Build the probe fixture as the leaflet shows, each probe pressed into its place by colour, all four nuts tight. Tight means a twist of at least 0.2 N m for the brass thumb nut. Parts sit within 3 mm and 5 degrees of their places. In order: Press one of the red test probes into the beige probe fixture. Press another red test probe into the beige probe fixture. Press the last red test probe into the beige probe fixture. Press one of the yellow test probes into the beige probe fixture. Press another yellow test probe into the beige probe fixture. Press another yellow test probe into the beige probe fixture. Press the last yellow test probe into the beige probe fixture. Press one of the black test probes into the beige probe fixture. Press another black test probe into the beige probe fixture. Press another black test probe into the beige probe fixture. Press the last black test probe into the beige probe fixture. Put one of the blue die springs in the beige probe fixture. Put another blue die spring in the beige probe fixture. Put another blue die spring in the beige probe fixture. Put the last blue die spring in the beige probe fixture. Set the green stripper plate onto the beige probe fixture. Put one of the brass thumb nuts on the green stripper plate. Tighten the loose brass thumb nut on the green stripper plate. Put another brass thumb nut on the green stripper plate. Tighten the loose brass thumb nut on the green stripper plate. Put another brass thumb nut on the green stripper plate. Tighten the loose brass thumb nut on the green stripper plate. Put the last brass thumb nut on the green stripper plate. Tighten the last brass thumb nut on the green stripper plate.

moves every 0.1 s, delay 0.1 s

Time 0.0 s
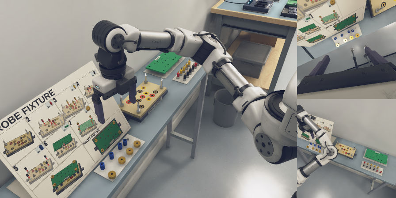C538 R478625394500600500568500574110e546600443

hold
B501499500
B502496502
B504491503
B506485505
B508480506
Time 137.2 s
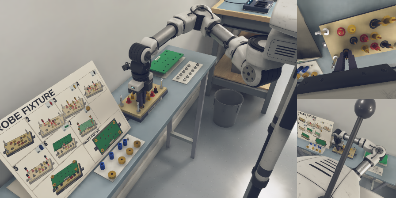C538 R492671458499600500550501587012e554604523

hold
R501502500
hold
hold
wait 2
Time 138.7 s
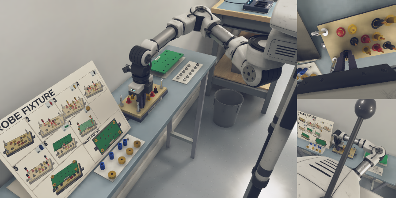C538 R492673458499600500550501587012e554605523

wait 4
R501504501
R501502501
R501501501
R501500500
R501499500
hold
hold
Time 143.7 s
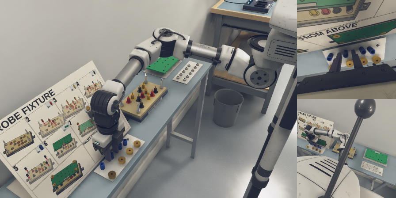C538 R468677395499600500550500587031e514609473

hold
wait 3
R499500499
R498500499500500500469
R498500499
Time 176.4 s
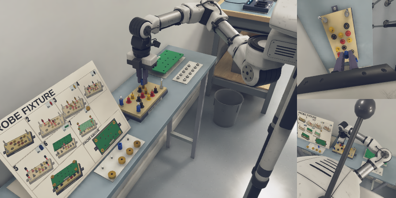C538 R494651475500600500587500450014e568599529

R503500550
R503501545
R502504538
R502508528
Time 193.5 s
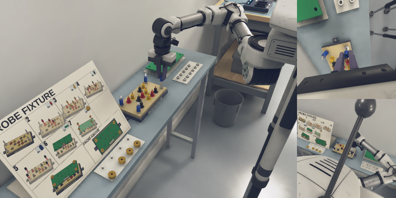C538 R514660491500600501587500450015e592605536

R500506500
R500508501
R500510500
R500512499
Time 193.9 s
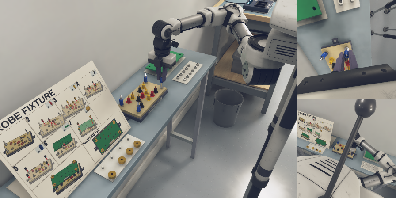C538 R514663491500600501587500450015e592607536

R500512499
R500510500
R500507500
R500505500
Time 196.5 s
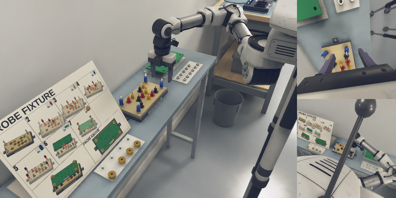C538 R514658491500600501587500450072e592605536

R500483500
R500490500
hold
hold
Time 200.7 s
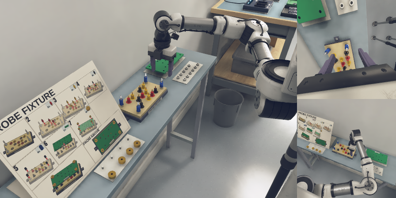C538 R514653491500600501587500451072e603608489

R501500517 B493516500
R501500516 B493515500
R501500516 B493514500
R501500516 B493514500
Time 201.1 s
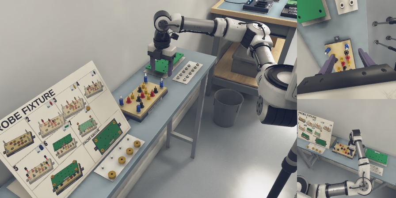C538 R513653490500600500587500451072e602608482

R502500515 B494514500
R501500514 B494513500
R501501514 B494512500
R501500514 B494511500
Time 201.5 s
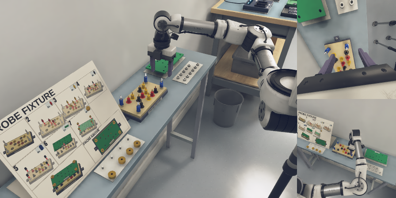C538 R513653490500600500587500451072e601608476

R501500512 B494511500
R501500511 B495511500
R501500511 B495510500
R501500510 B496509500
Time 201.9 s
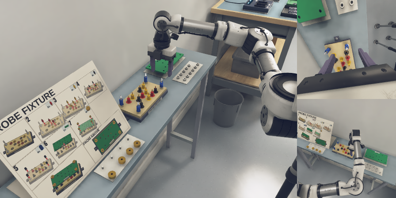C538 R513653491500600501587500451072e601609472

R500500509 B496508501
R500500508 B496507500
R500500507 B497507500
R501500506 B497506500
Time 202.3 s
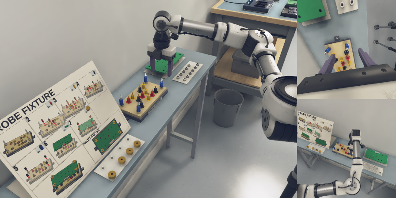C538 R513653490500600501587500451072e600609468

R501500506 B498505500
R500500504 B498504500
R500500504 B499503500
B499502500
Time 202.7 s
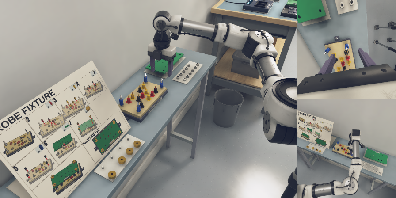C538 R513653490500600500587500451072e599609466

R500500502
hold
hold
hold
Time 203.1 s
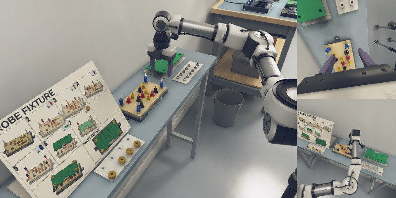C538 R513653491500600501587500451072e599609466

hold
R501500502501500501500
R502500505501500502500
R505500509502500504500
R508500513503500507500
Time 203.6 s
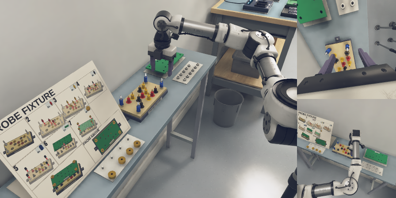C538 R514653492498600502587502451072e601609466

R512499518505500509500
R513499522506500511500
R514498526507500512500
R515499527508500514500
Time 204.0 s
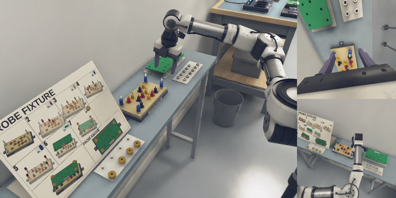C538 R518653500485598509586517451072e612613465

R515498528508501514500
R515499528508501514500
R515499528509500514500
R516500528509500515500
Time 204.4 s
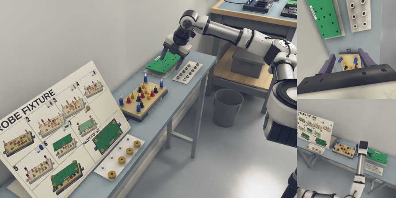C538 R524652511466592520580539454072e625620462

R515500527508500515500
R514502526508500514500
R514505525508500514500
R515506525508500514500
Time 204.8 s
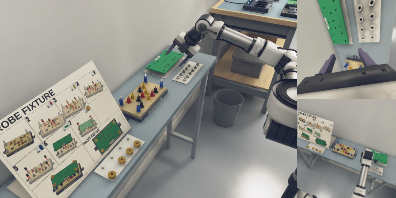C538 R530653522449580530570559460072e635630457

R515505525508501514500
R514504526509501514500
R514506527509500514500
R514507527509500514500
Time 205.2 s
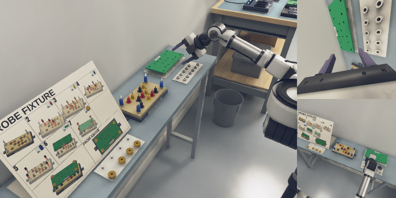C538 R536655532434565539556576468072e641643452

R513507527508500515500
R509508524508500514500
R502512521508500513500
R494515517507500512500
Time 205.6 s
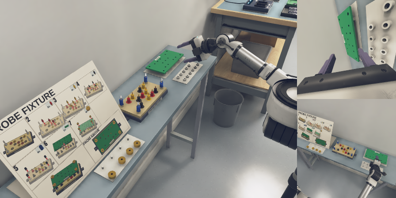C538 R541658543423546545540589477072e640656448

R489517512506500510500
R488515509505501508500
R490511506503501506500
R493507504502500504500
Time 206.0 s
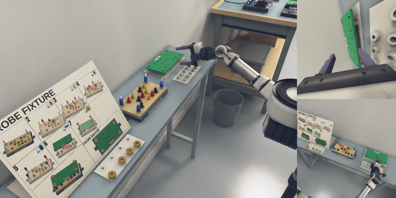C538 R537664548418531548527595484072e634666446

R496503501
hold
hold
hold
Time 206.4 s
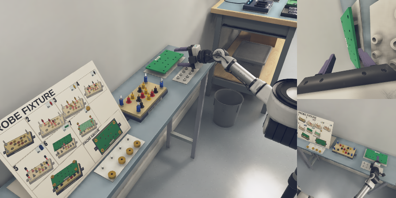C538 R535665548417529548525596486072e633667446

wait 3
R498501501
R496503502
R494505503
R493505503
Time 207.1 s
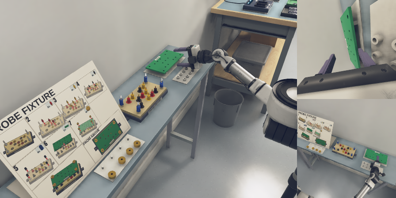C538 R534666549417529548525596486072e632667447

R493504503
R494503504
hold
hold
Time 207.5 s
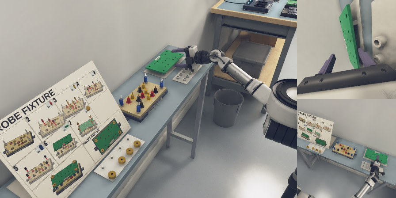C538 R532668550417529548525596486072e629667448

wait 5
R498501500
R496502501
R495503502
R495503504
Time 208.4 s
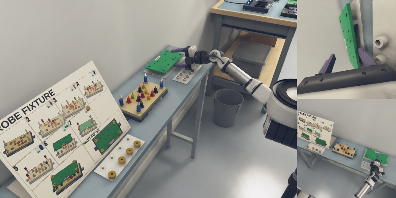C538 R531668551417529548525596486072e629667449

R495502504
R495502504
R495502502
R496502502
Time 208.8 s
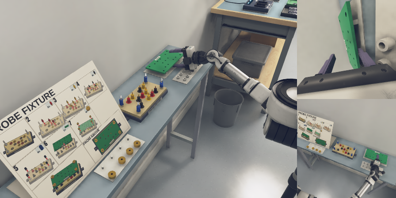C538 R529669552417529548525596486071e626667450

hold
hold
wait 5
R498501501
R497501502500500500491
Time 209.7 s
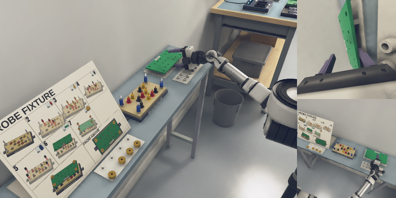C538 R528669552417529548525596486071e626666450

hold
hold
hold
hold
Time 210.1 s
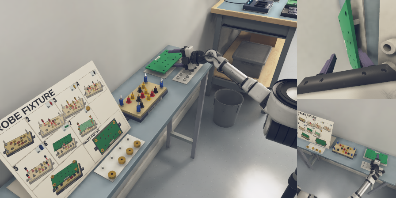C538 R527670553417529548525596486063e625666450

R500499500500500500491
hold
R500500500500500500490
hold
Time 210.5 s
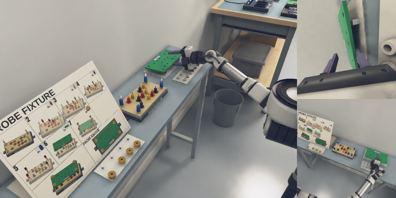C538 R527670553417529548525596486047e625666450

R500499500500500500491
hold
R500500500500500500491
hold
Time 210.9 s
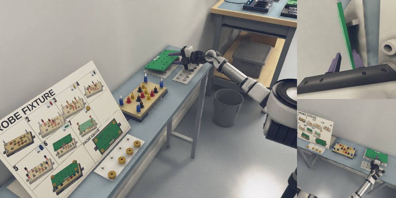C538 R527669553417529548525596486028e625666450

R500500500500500500491
hold
R500499499500500500493
hold
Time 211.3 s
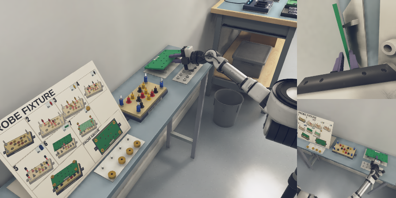C538 R527670553417529548525596486011e625666450

hold
hold
R500500500500500500490
hold
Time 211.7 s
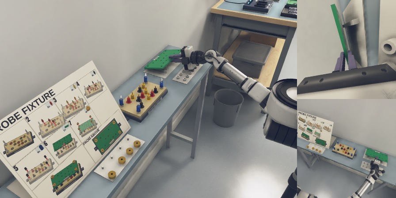C538 R527669553417529548525596486008e626666450

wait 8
R501499500500500500500
R501496500501500501500
R501492500501500502500
R501488500502500503500
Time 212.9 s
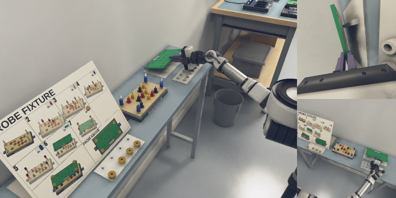C538 R527668553417528548524596486008e626666450

R501487499503500505500
R501487498503500506500
R502487497503500506500
R503486497504500507500
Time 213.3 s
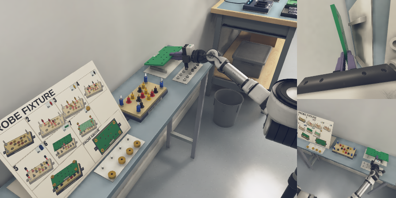C538 R528663552415521549518598490008e626668449

R503488496504500507500
R502489497504500507500
R502488497504500506500
R502489497504500506500
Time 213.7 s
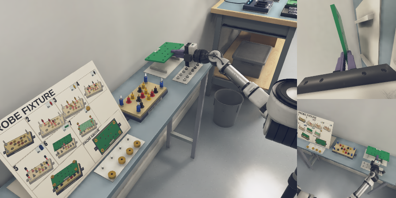C538 R529659551414511550509599495008e625673446

R502490497503500505500
R501493498502500504500
R501494499502500503500
R500496499502500503500
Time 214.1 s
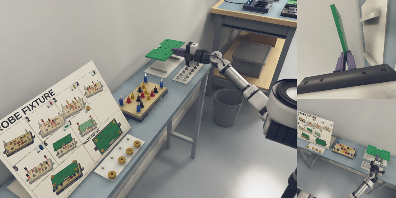C538 R530656550414504550504600498008e625675445

hold
hold
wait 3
R500498497
R499498494
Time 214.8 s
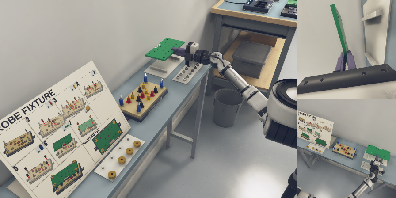C538 R529656550414503550503600499008e624676444

R499498489
R497499484
R496498478
R494498473501500502500
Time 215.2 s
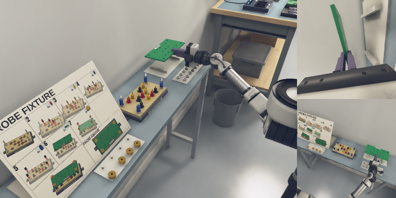C538 R529656545414503550503600499008e627678441

R494497468
R494497465
R492495461
R490495459501499502500
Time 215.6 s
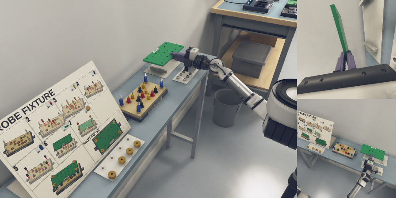C538 R527655532414502551502600499008e632683434

R487495459
R486497461
R484498461
R482500459
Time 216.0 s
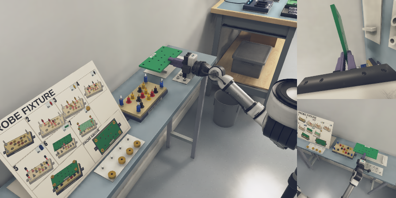C538 R522653515414500550501600500008e630690426

R481501459
R481502460
R483500460
R484499459
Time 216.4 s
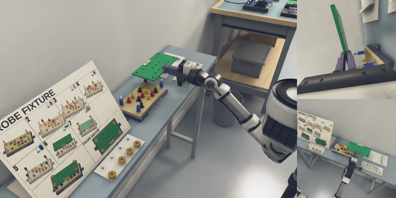C538 R514654499414500550500600500008e622700416

R484498460
R482499462
R483499464
R484500464
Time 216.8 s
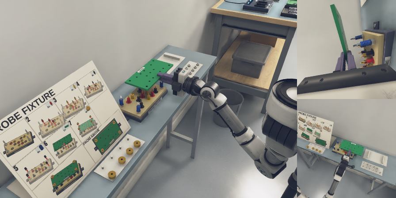C538 R508654483414500550500600500008e613708404

R486501468
R488503474
R490505481
R492506486
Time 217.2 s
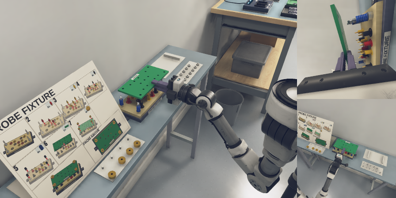C538 R503655471414500550500600500008e607711394

R495506490
R498505495
R500503498
hold
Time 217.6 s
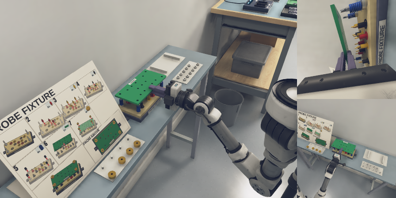C538 R501657467414500550500600500008e609711394

hold
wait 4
R500498501
hold
hold
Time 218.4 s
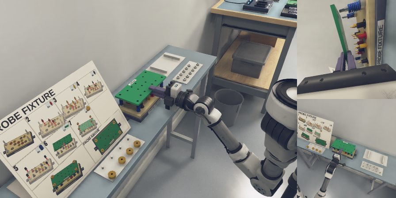C538 R501657467413500550500600500008e609711394

hold
R500500500
R500501500
R500502501
R500502501
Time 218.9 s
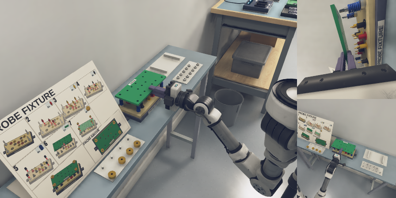C538 R501658467413500550500600500008e609711394

R500502500
R500502500
hold
R500501500
